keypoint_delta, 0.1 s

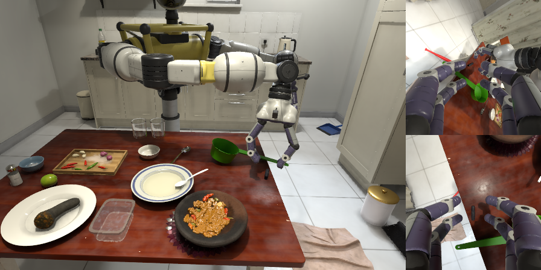R 267 507 807, -12 94 -32, -94 0 34, 66, tips 30 -46 234, 29 46 234, -29 46 235, -29 -46 234. L 389 387 1058, -17 51 -84, -49 -79 -38, 40, tips 29 32 234, 29 -33 235, -29 -33 234, -29 33 234. Camera 604, 1 45 89, 100 -1 0

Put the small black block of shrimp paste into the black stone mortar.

R500500500496500502504500498t500500500i500500500m500500500r500500500 L500500500t500500500i500500500m500500500r500500500
